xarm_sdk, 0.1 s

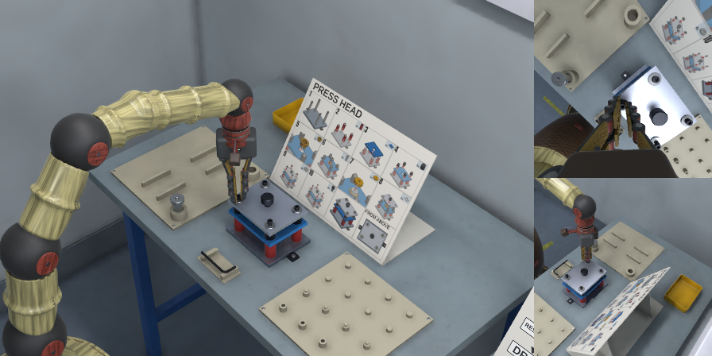R 623 -50 127, 0 0 -100, 64 -77 0, 9. Base. Camera -514 -1050 1470, 59 47 -65, 62 -79 -1
arm.set_servo_cartesian([623.4, -50.2, 127.0, -179.9, 0.2, 40.0])
arm.set_gripper_position(58)
base.move(0.0, 0.0, 0.0)

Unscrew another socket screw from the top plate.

arm.set_servo_cartesian([623.2, -49.5, 126.3, -179.8, 0.3, 69.0])
arm.set_gripper_position(46)
base.move(-0.2, -0.2, 0.0)
